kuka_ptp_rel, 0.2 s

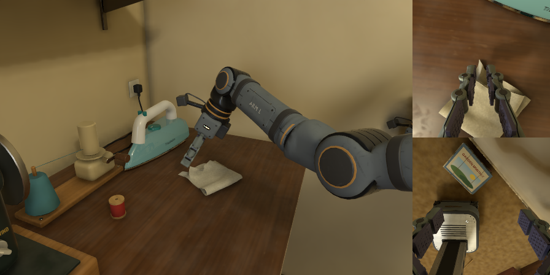R joints 25 0 90 0 -115 0, 532 -217 -21, 0 0 -100, 0 -100 0, 106. L joints 56 9 47 -15 -84 46, 714 392 56, 28 38 -88, 81 -59 0, 16. Torso joints 593. Camera 76 600 406, 85 -34 -40, -37 -93 1

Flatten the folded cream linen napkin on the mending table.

R: PTP_REL {A1 0.02, A2 -0.01, A3 -0.05, A4 -0.02, A5 0.02, A6 0.00}
L: PTP_REL {A1 -2.06, A2 -0.98, A3 5.24, A4 -0.59, A5 -3.32, A6 -0.04}
